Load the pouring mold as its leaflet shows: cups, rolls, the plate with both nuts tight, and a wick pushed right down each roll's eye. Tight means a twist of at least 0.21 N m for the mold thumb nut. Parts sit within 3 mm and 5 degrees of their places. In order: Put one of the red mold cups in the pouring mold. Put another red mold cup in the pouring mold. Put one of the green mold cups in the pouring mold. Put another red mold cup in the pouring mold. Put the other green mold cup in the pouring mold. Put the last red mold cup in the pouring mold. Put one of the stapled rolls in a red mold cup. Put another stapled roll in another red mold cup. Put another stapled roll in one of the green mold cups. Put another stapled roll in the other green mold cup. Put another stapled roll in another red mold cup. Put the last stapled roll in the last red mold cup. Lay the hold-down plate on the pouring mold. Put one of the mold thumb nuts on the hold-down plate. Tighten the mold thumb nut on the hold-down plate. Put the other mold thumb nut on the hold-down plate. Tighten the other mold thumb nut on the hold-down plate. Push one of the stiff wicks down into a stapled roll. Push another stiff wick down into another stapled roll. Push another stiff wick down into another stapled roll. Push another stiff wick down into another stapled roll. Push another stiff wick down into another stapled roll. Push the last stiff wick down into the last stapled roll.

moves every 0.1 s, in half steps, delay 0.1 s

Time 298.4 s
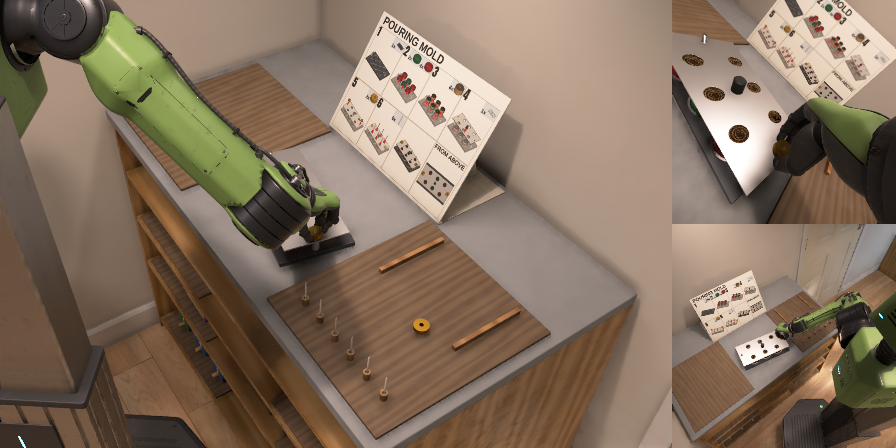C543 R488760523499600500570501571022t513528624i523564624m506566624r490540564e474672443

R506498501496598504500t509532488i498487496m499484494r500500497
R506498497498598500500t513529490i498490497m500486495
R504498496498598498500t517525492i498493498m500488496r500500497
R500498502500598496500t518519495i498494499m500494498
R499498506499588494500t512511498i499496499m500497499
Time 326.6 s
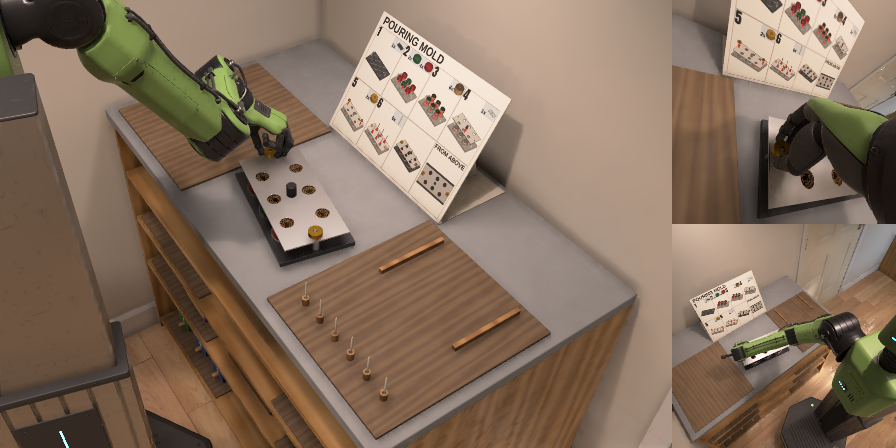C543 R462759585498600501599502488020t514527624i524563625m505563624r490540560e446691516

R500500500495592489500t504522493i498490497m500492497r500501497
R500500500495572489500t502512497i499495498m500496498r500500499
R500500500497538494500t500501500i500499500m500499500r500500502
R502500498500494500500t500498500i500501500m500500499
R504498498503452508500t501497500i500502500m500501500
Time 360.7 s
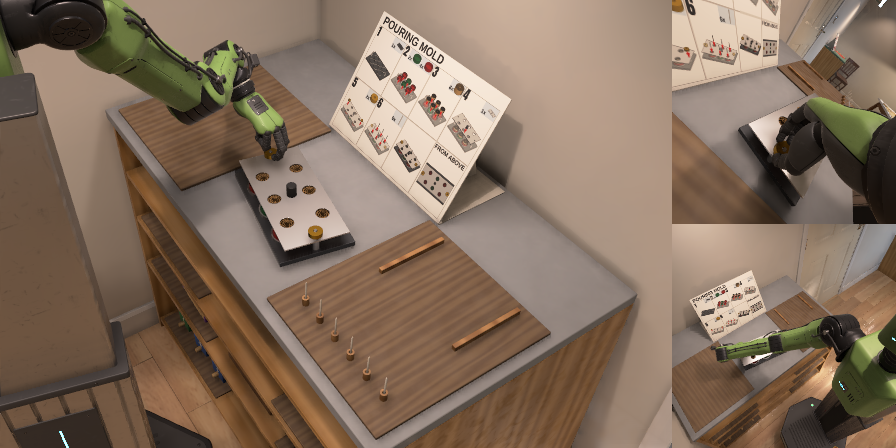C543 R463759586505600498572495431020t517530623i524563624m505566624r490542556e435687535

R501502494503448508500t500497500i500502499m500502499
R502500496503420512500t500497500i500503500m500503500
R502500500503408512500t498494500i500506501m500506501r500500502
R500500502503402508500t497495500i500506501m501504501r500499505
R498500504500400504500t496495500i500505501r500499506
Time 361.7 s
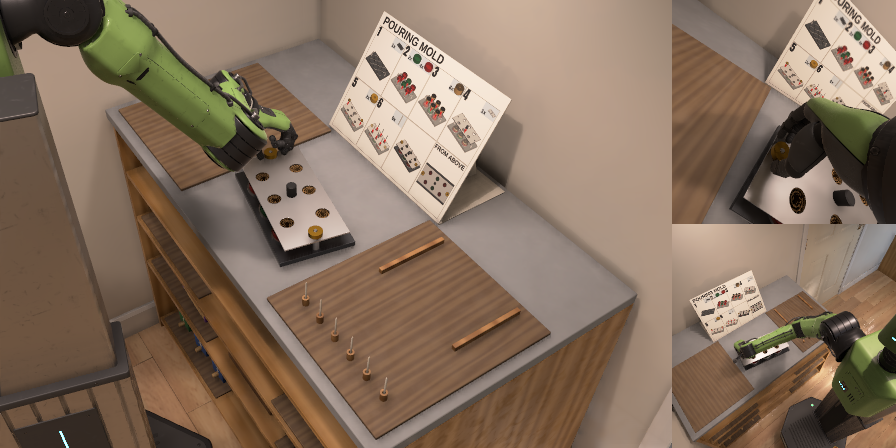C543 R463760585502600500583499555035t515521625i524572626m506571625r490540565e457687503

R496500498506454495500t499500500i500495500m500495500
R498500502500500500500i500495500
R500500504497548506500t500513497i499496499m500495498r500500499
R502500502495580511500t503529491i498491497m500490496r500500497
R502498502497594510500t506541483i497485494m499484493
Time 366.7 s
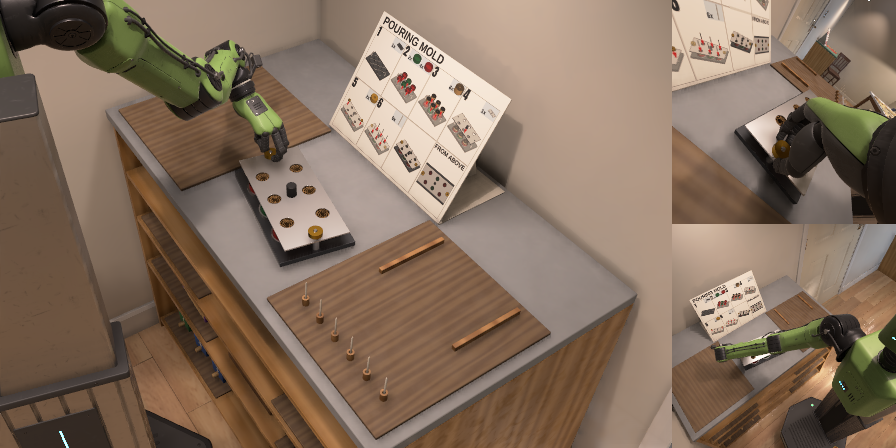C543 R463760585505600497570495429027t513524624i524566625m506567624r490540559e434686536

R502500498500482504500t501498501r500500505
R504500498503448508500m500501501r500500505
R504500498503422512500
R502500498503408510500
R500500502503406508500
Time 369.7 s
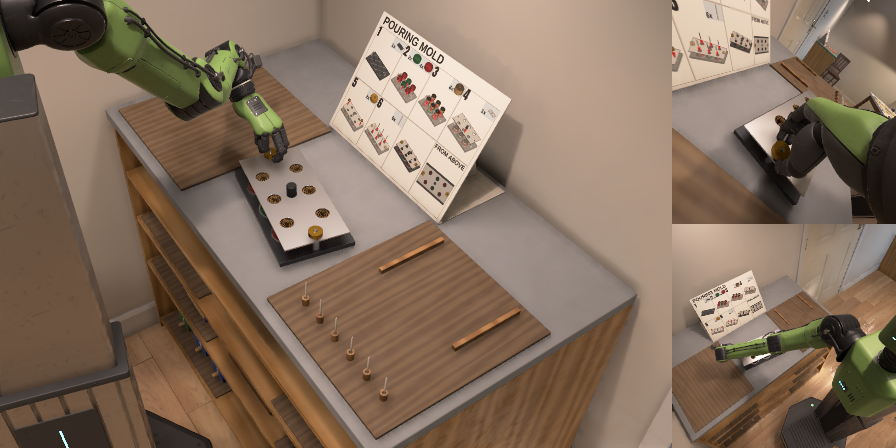C543 R463760585505600497570494429030t510523624i524567624m506570624r490541559e434686536

R502500500503462506500t504499501r500499505
R504500498503430510500t503501500i500502500m500501500r500500503
R504500496503412512500r500500502
R502500498501406510500
R498500502500406504500r500500501
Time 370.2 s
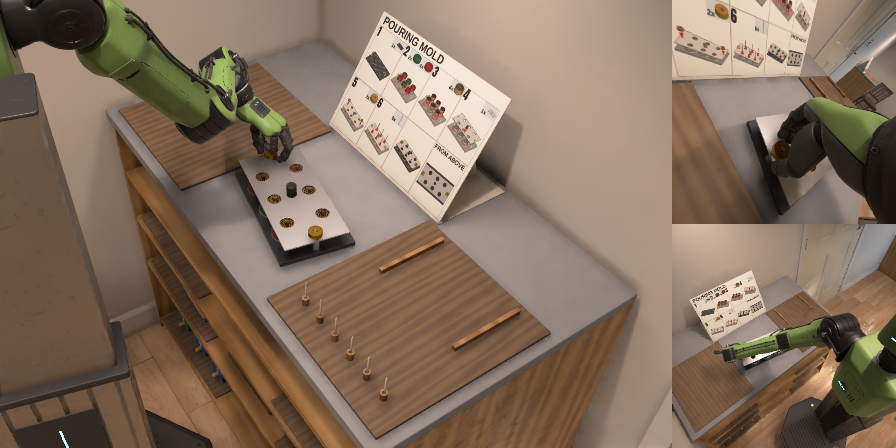C543 R463760585500600500594500465036t514521624i524572625m506573625r490540565e442691522

R496502504502406502500
R496502504502404498500
R496502500501404494500t500504500i499497500m500497500
R496500498505406491500t500505500i499496500m500495500
R496502498507410489500t500505500i500496500
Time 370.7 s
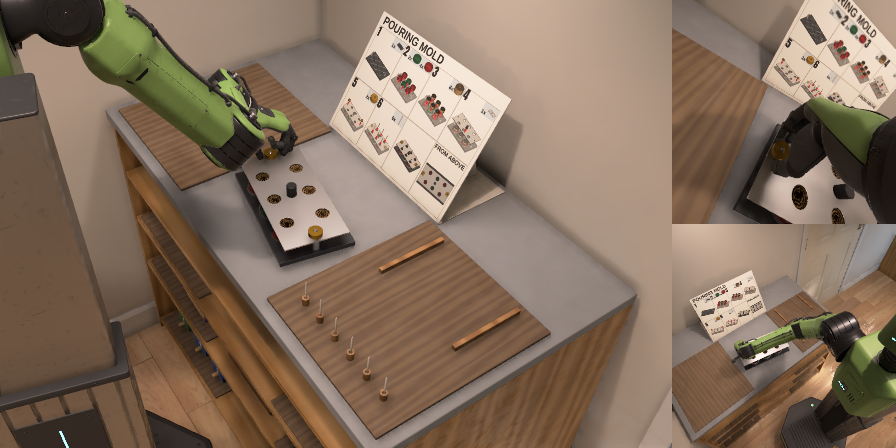C543 R463760585501600499586500550035t515522624i524572625m506572625r490540566e456688503

R496502498505440493500t500505500i500496500m500495500
R498502500502482498500t500499500i500496500m500496500
R502502502498532504500t500502499i499500500m500499499
R504500504495572511500t501514496i499495498m500494497r500500499
R504500502495592511500t503527491i499490497m500490496r500500497
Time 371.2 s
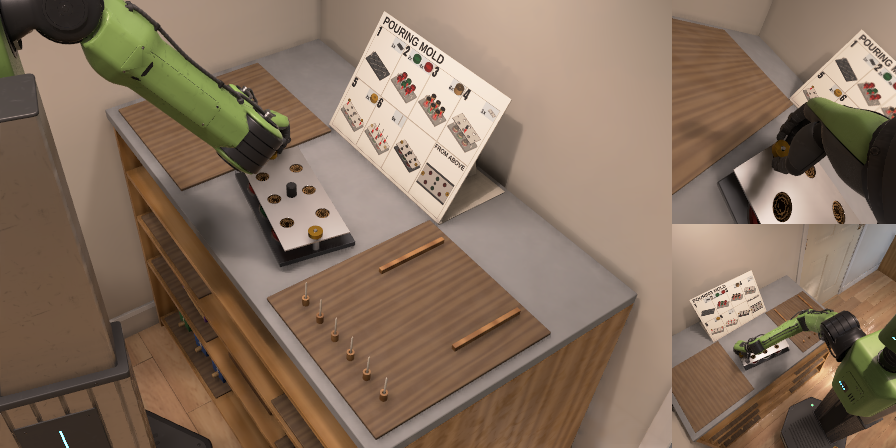C543 R462760585504600502564495576026t515525624i523567625m506566625r490540566e461684498

R502498502497598508500t505536485i499484495m499485494
R504498502499598506500t507535485i498485495m499485494r500500497
R504498500498598502500t510533486m499484493r500500497
R504498496498598498500t514529489i497489497m500485494
R500496500499596494500t515524492i498491497m500491497r500500497
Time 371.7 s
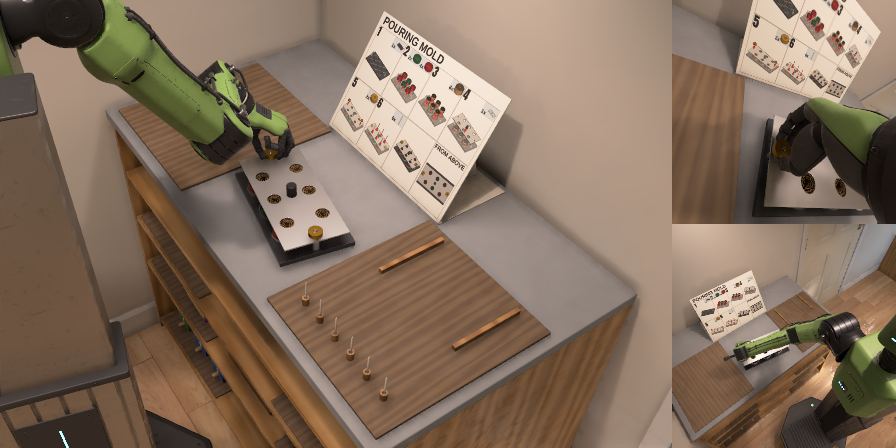C543 R462760585497600500599503510019t507530623i525563624m505565624r490540562e447691513

R500496502497594490500t517519495i498492498m500494498r500501497
R501496508496590486500t513513497i498494499m500500501
R501496510497562490500t506504499i499497499m500502500r500500501
R503496510500526496500t498496500i500499499
Rt498494501i501500500m500503500
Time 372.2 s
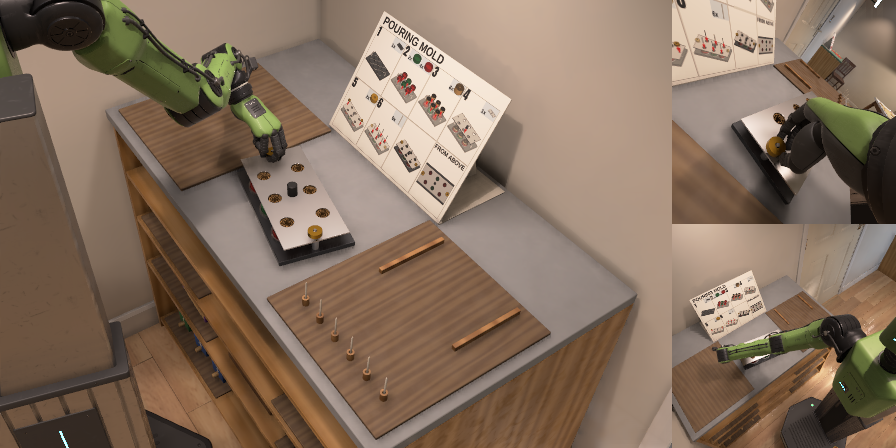C543 R462760584505600496571494430011t508537622i523566625m506558623r490541558e434687535

Rt499494501i501501500m500504501
R502498502t500494501i500503500m500505501
Rt504490501i500507500m500508501r500500502
R500500500500500500500t506492501i499505500m500508501r500499504
Rt506495501i500502500m501507501r500500505
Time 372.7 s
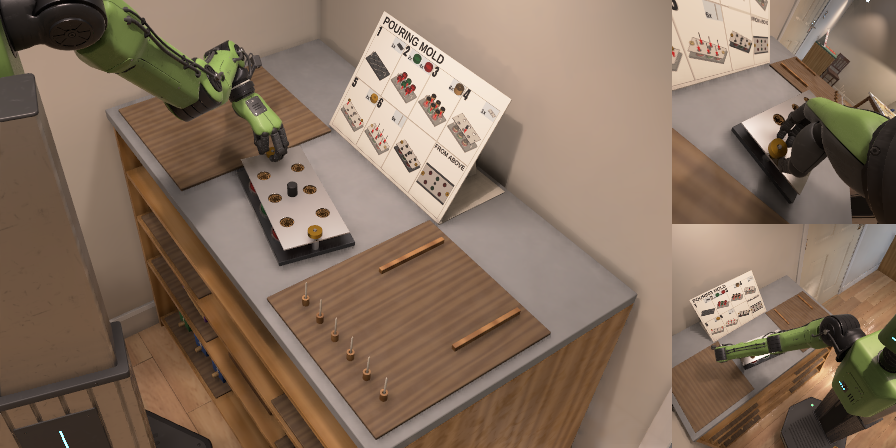C543 R462760585505600497570494429026t507526623i524570625m506565623r490541560e434687536

R504500500500488502500t505498501m501504501
R509500505503454508500r500500502
R509502509505422511500m500501501
R507500505503406512500t501500500
R502500502501404508500t501500500
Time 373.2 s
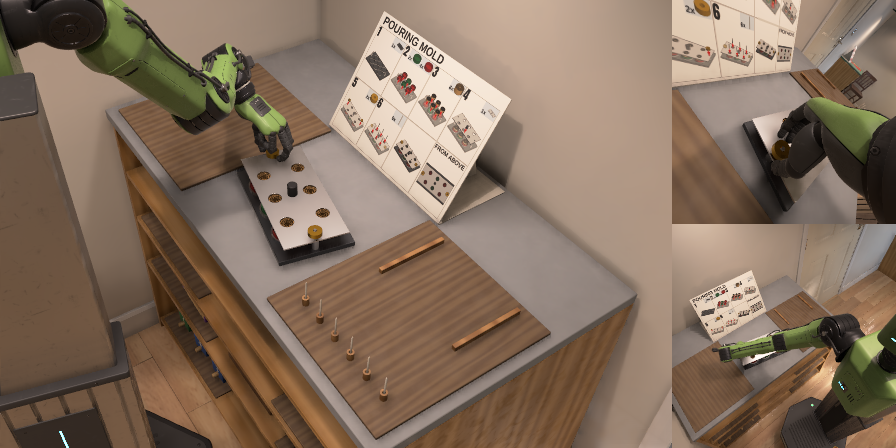C543 R464760586501600499588499453036t514521624i524572625m507572625r490540566e439690527

R498500502500404504500
R496502502502404500500
R496502502502404496500
R496502500503406492500t500505500i499496500m500495500
R496502500505404489500
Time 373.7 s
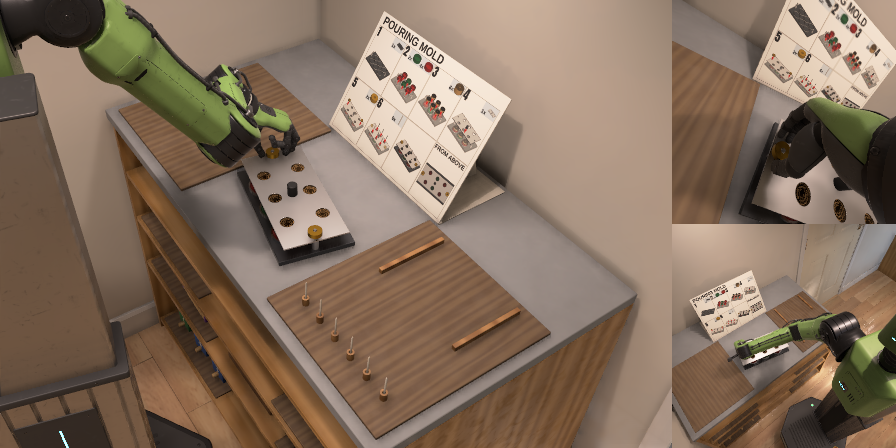C543 R464760586500600499592500539036t515521624i524572625m506572625r490540566e454689506

R494502499507416489500i500496500m500495500
R496502498506454495500t500499500i500496500m500495500
R502502500502498500500i500496500m500497500
R504502504497546506500t500507499i500498500m500498499
R504502504495580511500t501522494i499493498m499492496r500501498
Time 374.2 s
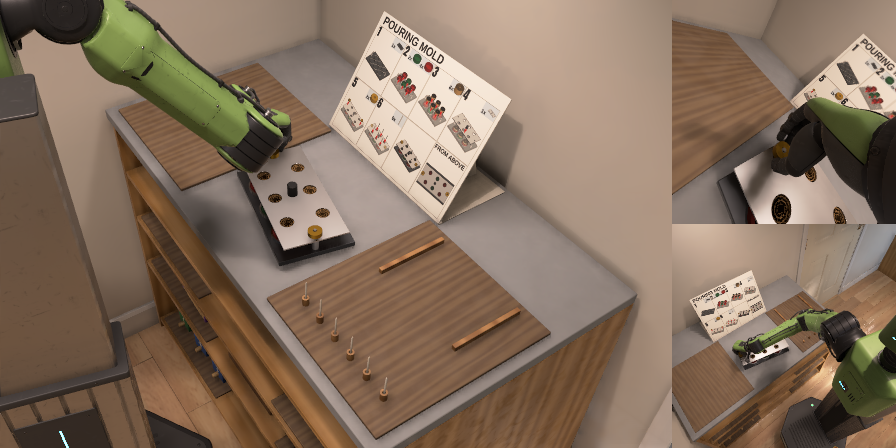C543 R463760586506600504559494581027t515523624i524566625m506566626r490540566e462684498

R502500502495594511500t504536487i498487495m499486493r500500497
R504498502497598508500t505535486i498487495m499484493
R506498501498598504500t507533487i498487495m500483493r500500497
R504496500498598502500t510530489i498489497r500500497
R504496496498600496500t515526491i498493498m499487495
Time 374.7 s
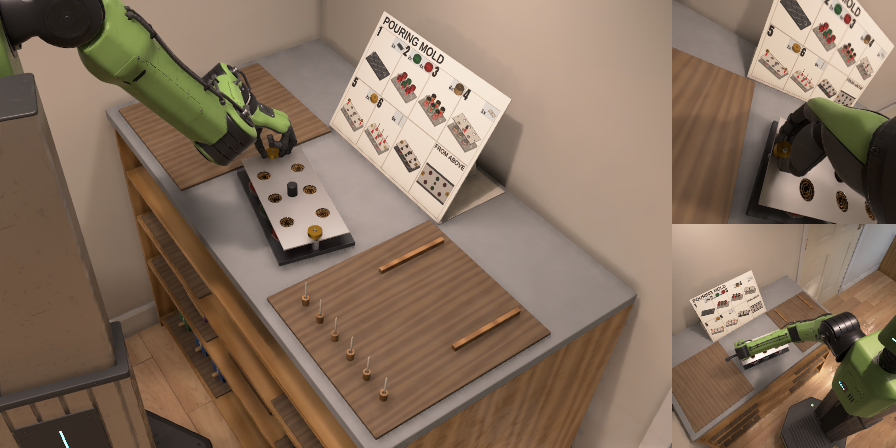C543 R463760587498600500599502514020t506528623i524561623m506565624r490540562e449690512

R499498494497598494500t518522494i498496499m498489496r500501497
R496496500499592490500t519516496i499497499m499493498
R497496506497582488500t513510499i499497499m500497499r500500498
R501498508497552492500t503503500i500497499m501500500r500499501
Rt495499499i500498499m500500499r500499502
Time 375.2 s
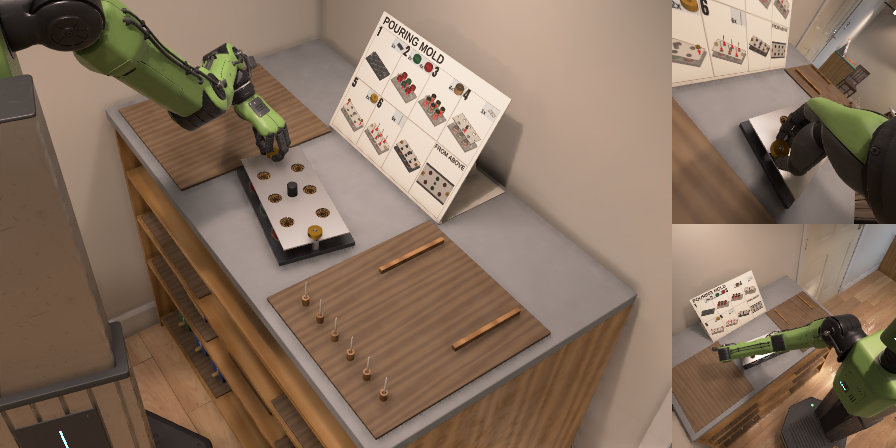C543 R463760585503600498576496435020t509529623i524566625m506563625r490541558e435687534

R504498502500504500500t495498499i500499499m500501499
Rt496497499i500501500m500502500
Rt498497499i500503500m500503500
Rt504494501i500507501m500507501r500500502
Rt507495501m500505500r500500504
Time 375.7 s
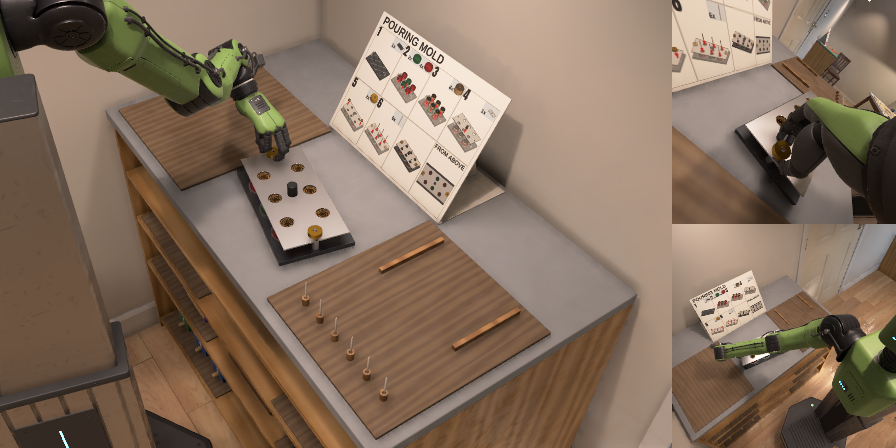C543 R464760586504600497570495429027t504525623i524567625m506567625r490540560e434685538

Rt508497501m500504500r500500504
R500500498502484502500t506499501m500501500r500500503
R502500500503452508500t504500501r500500502
R502500500503424510500
R502500500503412510500r500500501
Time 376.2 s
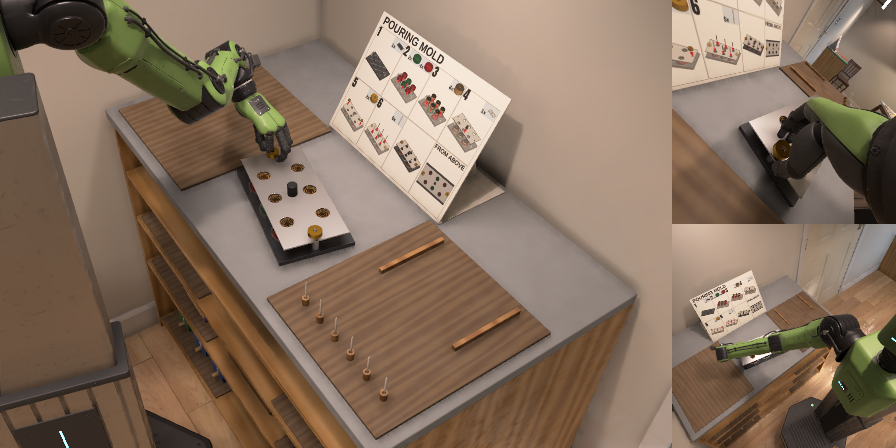C543 R464760586502600498580497440037t513520624i524572625m506573625r490540565e436688532

R500500500503408508500
R498500502502406504500t501500500
R496502502500416500500t501507500i499494500m500495500
R496502502500452500500t501513500i499488500m500489500
Rm500488500
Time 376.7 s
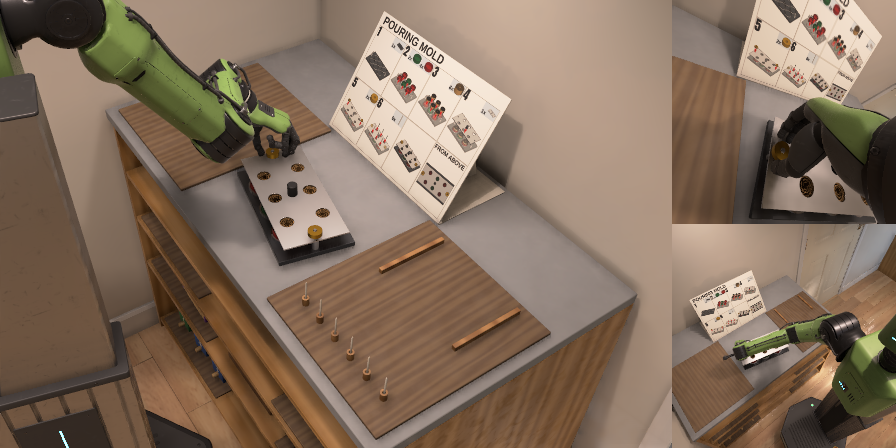C543 R464760586498600499598502518035t515522625i524571625m506572625r490540566e450690511

Rt500505498i500499499m500500499
R500502500500500500500t502518493i499496497m500496496r500500498
Rt504532487i498490495m500489493r500500497
R502500500500504500500t504536484i498486494m499485493
R504498500500516500500t504536484i498484494m499483493r500500497
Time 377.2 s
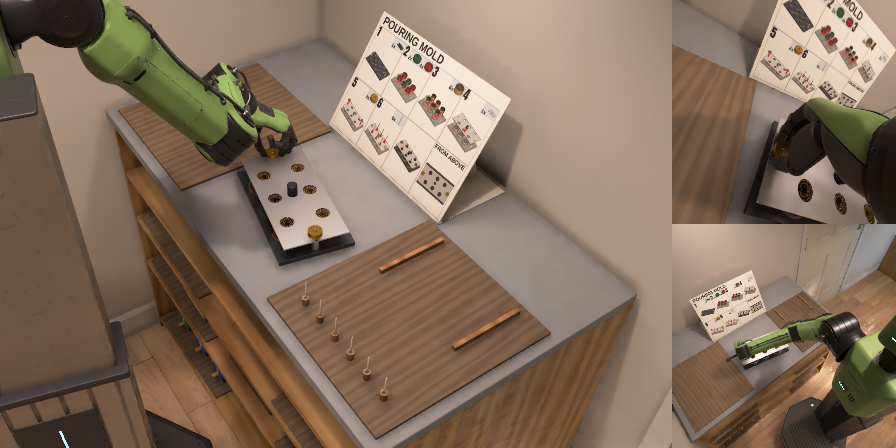C543 R463760586498600499597502525022t516528624i523564624m506566624r490540564e451690509

R504498500500526500500t503535485i498484495r500500497
R504498500500532500500i498485495
R504498498500532500500m500483493r500500497
R504500496500532500500
R504500496498528500500t506535484i497488495m500482492r500501497
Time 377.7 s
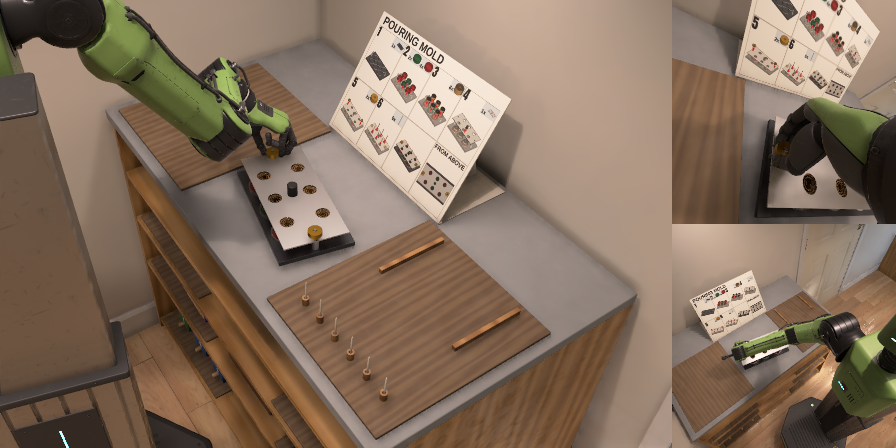C543 R463760587497600500600503505019t514529624i524561624m506566624r490540560e448691514

R501500494498518498500
hold
Rt509535484i498488496m498481492r500501499
hold
Rt506524491i499492497m499487495
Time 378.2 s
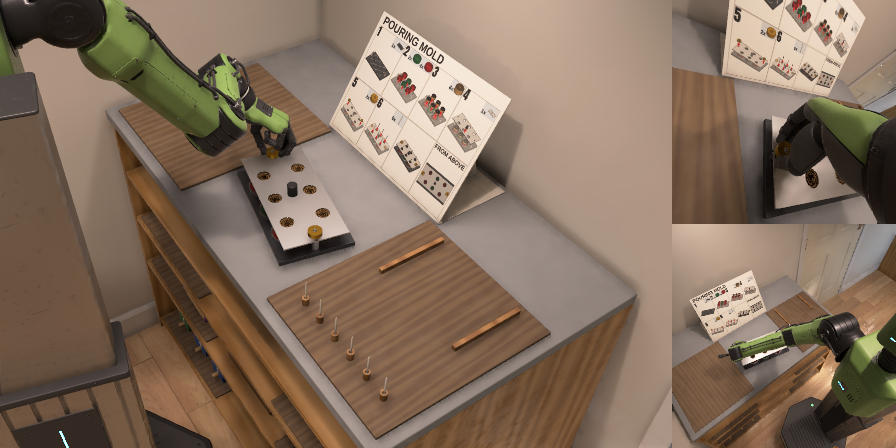C543 R463760587497600500600503493019t511529623i524560624m506567624r490542557e446691517

Rt501506499i499498499m501497499
R503500494t500499500i499501500m501501500r500499501
Rt500498500i499503500m501502500
R501500494t500498500i500503500m500503500
R500500496500502500500t500495499i500505500m500506500r500500501
Rt501494500i500509501r500499504
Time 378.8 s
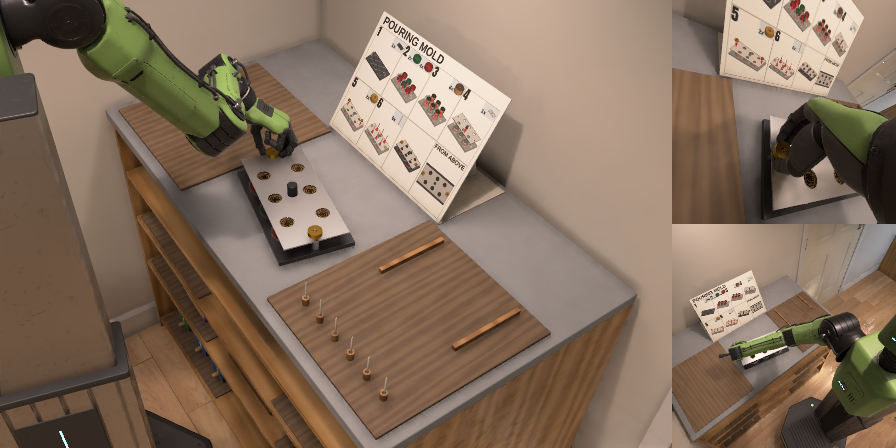C543 R464760586498600500600502492027t512525624i523564624m507569625r490541557e446691517

Rt503495500i500507501m500502500r500499506
Rt503499501r500499506
Rr500500504
R500500500500496500500i500501500r500500503
R500500500500488500500m499500501
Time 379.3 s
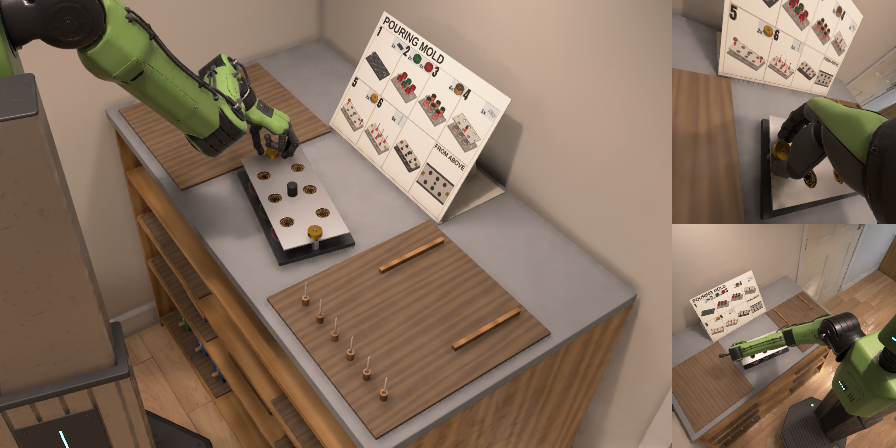C543 R464760586498600500600502491037t514520624i523572625m507573625r490540564e446691517

R500498500500484500500
R498500500500488500500
R498500500
hold
Rt500507500i500495500m500494500
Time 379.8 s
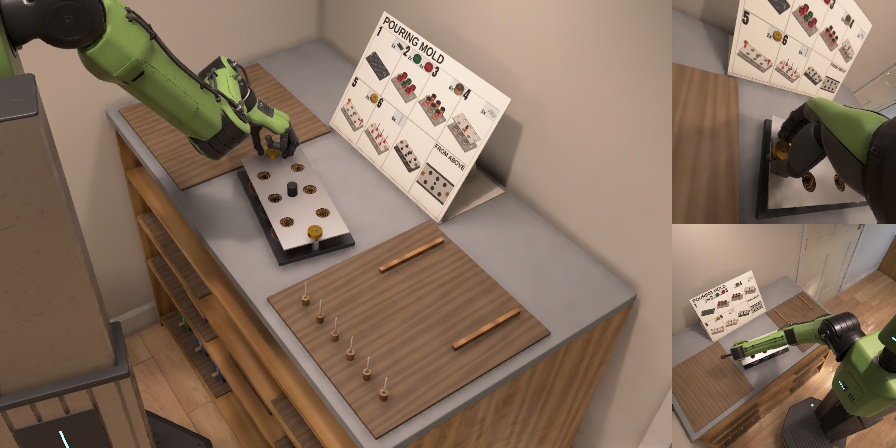C543 R464760586498600499600502501037t515521625i524573625m506573626r490540566e447691515

R500500500t500513500i500489500m500487500
Ri500489500
Rt501506498i500499499m500498498
Rt502520493i499496498m500492495r500501498
Rt504533486i498489496m499486492r500500497
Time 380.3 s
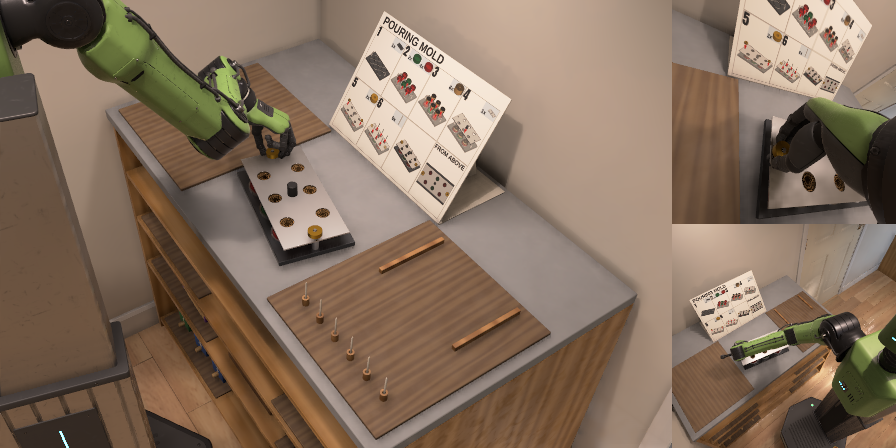C543 R464760586498600500600502501024t515526625i524564625m506566627r490540566e447691515

R502500500500504500500t504536484i498486495m499483492
R502498500500516500500t504537483i498484494m499480491r500500497
R502498500500526500500r500500497
R502498500500530498500
R502498498500530498500r500500497
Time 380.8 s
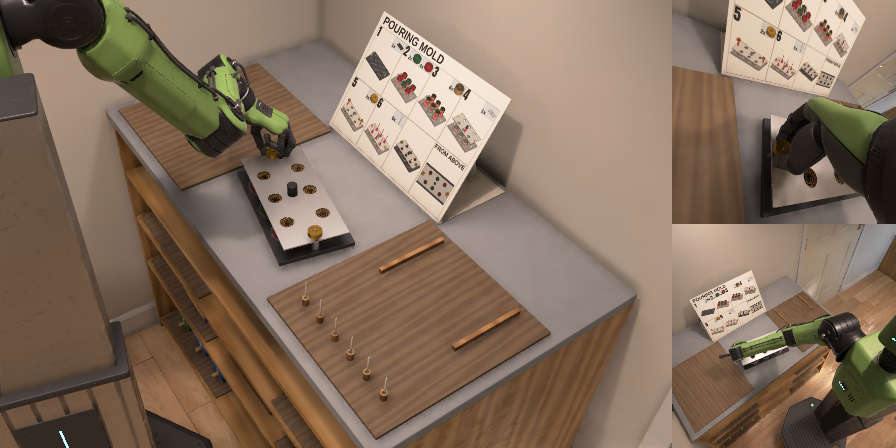C543 R463760586498600500600502491020t514529624i524563624m506566625r490540562e445691517

R502498498500532498500
R502498498500528498500
R502498496500516498500t510537483i497486495r500501498
R502498496
hold
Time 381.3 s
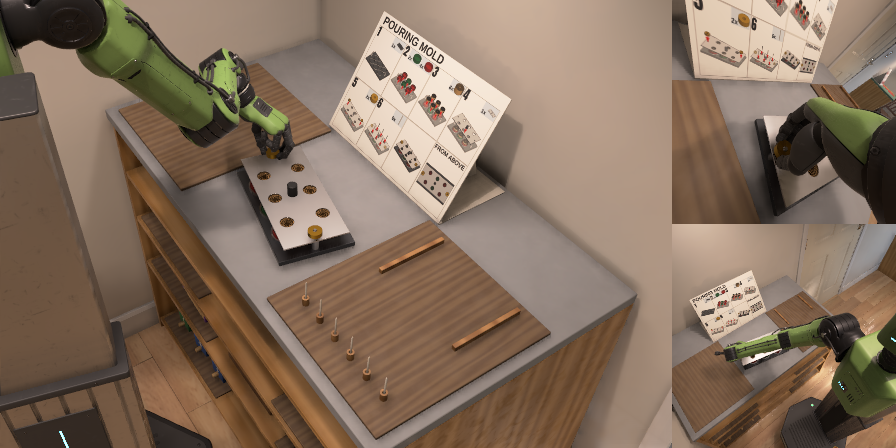C543 R463760587499600500595501469019t509530624i524562624m506566625r490541558e442691522

Rt513537483r500501499
Rt509525491i498491497m500486495
Rt502506499i499498499m500497499
Rt499499500i500501500m500501500r500499501
Rt500498500i500502500m499502500
Rt500498499i500503500m500504500
R500500498498502500500t501495499i500506500m500506500r500500501
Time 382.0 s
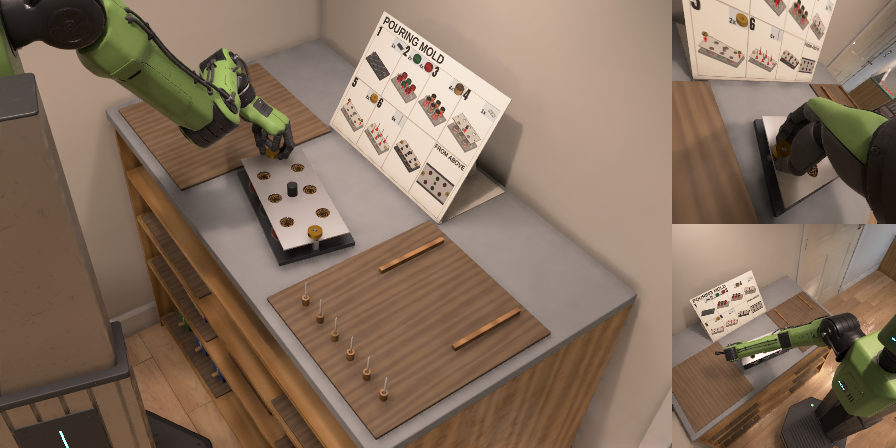C543 R464760586499600500595501469024t509526624i525564624m506568625r490541557e442690522

Rt503489500i500513501m500509500r500499504
Rt505490501i500510501m500506500r500499506
Rt504495501i499506501r500499506
Rt502500500r500500504
R498498500t501502500
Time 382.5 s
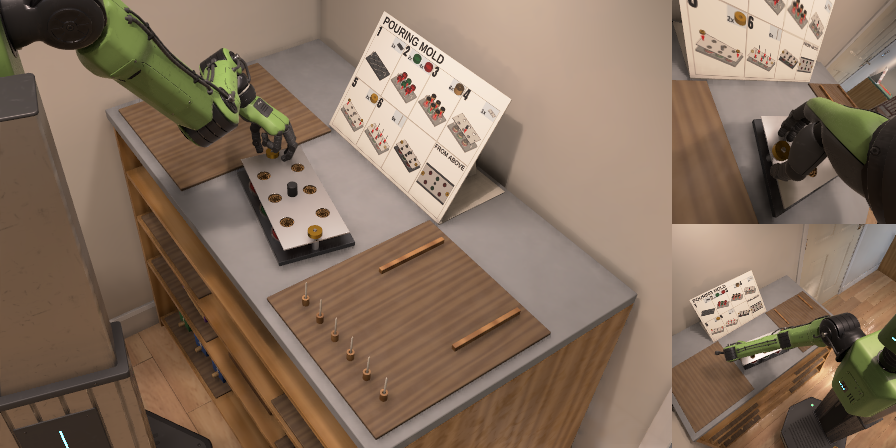C543 R464760586499600499595501468046t514515624i524576625m506577625r490540563e442690523

R498490500r500500502
R500480500500500498500r500500501
R500470500500500496500
R500462500500500496500
R500458500500500496500
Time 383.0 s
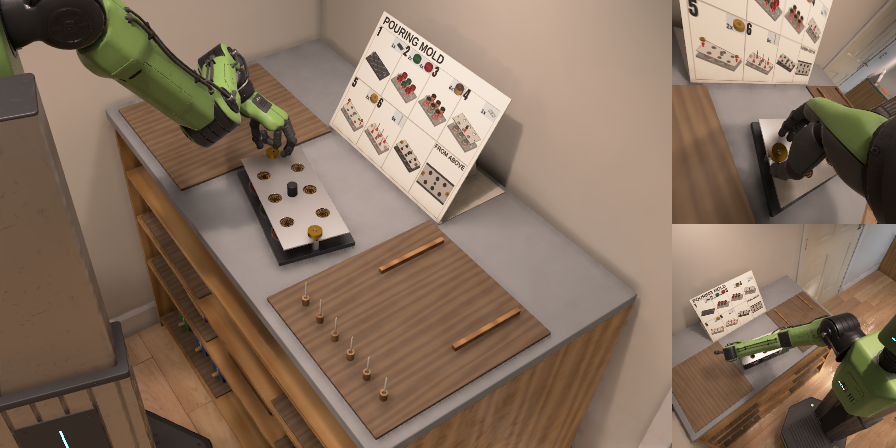C543 R464757586500600499595500468044t515517624i524576626m506577625r490540566e443690522

R496462496500494496500
R480478486500474500500
R467492473498450504500
R456500465499432506500
R449500459499420508500
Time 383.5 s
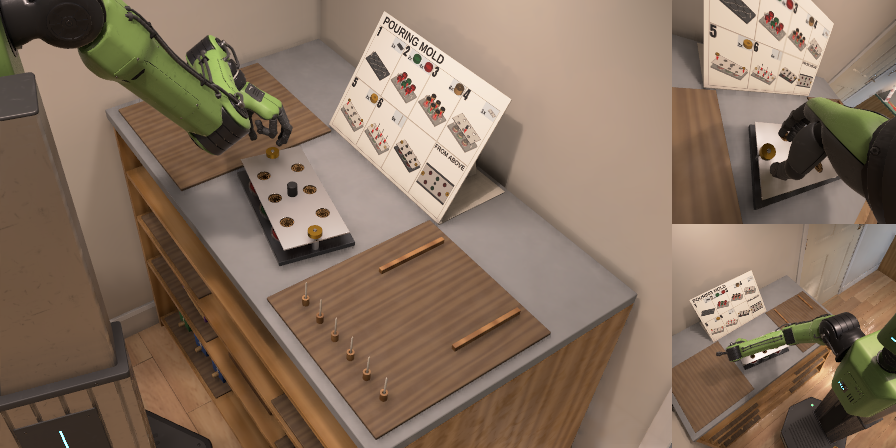C543 R460749583502600499599498486044t515517624i524576626m506577625r490540566e448690515

R441502456499412506500
R437502455499404506500
R432504453498402504500
R432504453500404504500
R435504455502408502500
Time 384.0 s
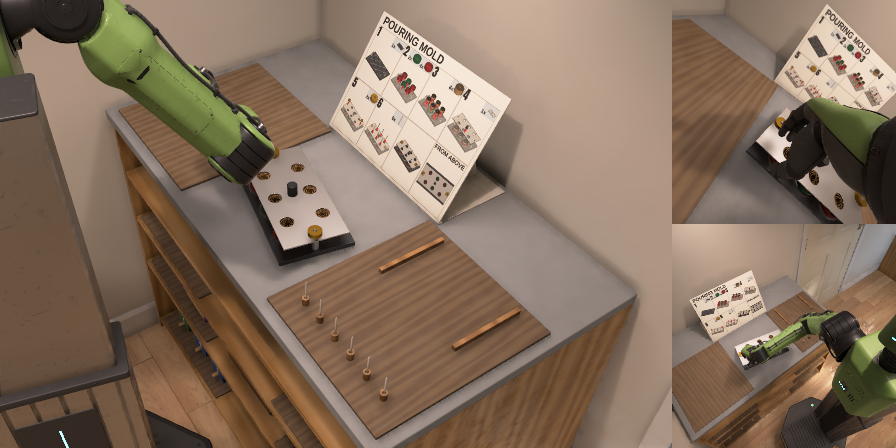C543 R445748572498600497577503563044t515517624i524576626m506577625r490540566e460686491

R441504456502418500500
R449504461504430498500
R462504470504446500500
R480502484504472500500
R493502495
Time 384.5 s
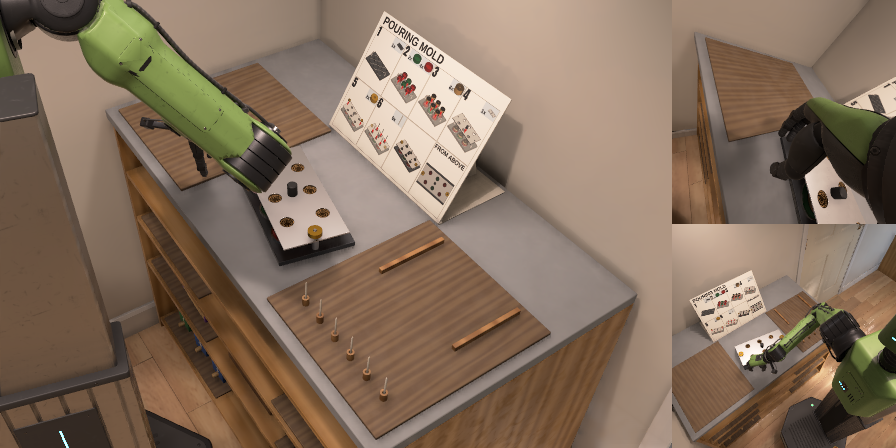C543 R431749561501600499518501598044t515517624i524576626m506577625r490540566e467678479

R498502498
R500502498500500500500
Ri500501500
Rt500496501i499506501m500493497
Rt500486501i496516501m499478485
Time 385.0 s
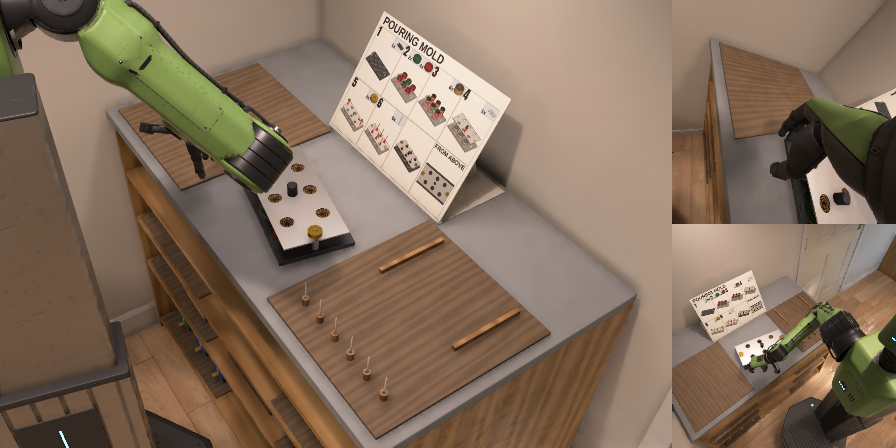C543 R430749561501600500514500599044t515517624i524577626m506576625r490540566e468678478

Rt500477500i495524499m500469465
Rt500476498i494522497m500476457
Rt501483497i495514497m501489466
Rm501497487
Rm501500494
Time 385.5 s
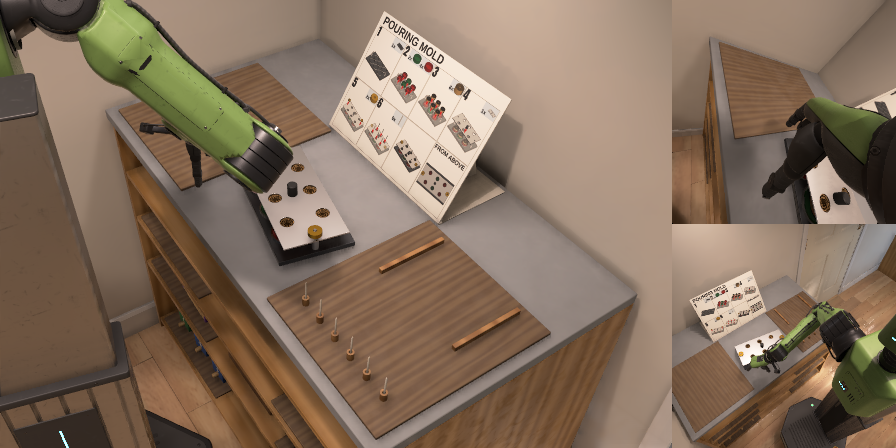C543 R430749561501600500514500599070t515489623i516605624m506543578r490540566e468678478

Rt500499500
Rm500501497
B500500496
B500500488
B500500476
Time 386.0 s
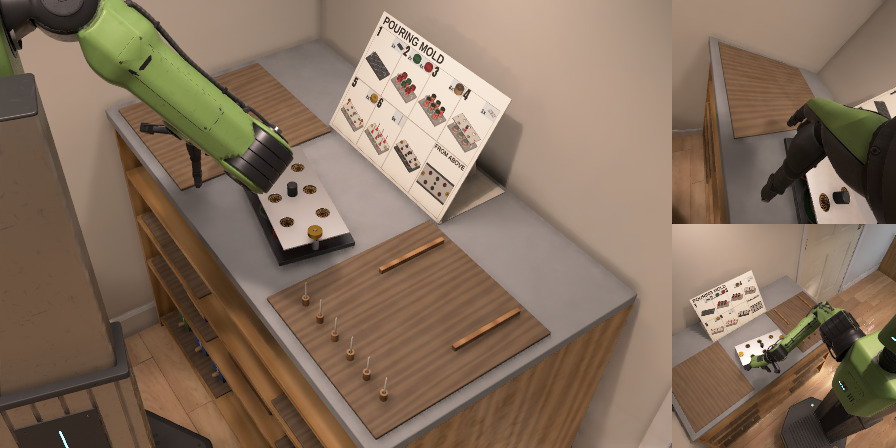C543 R431749560501600500515500599072t515488623i515606624m506544574r490540566e468678478

B500500464
B500500453
R502500498 B500500445
B500500437
B500500430
